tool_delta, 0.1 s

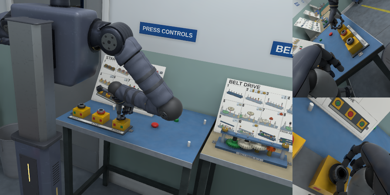R -70 642 1270, -1 100 0, 44 0 90, 16, tips 14 25 107, 18 67 108, 7 45 62, -10 43 56, -22 42 51. L -525 529 1528, 22 97 -13, -83 26 49, 19, tips 15 -23 125, 15 -70 125, 6 -43 74, -10 -41 66, -22 -39 59. Camera 700, 3 38 93, 100 -8 0

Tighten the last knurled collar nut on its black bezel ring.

R502502500500499502485t509520490i503481489m500500500r500500500l500500500 L499501500500500500501t500500500i500501500m500500500r500500499l500500499
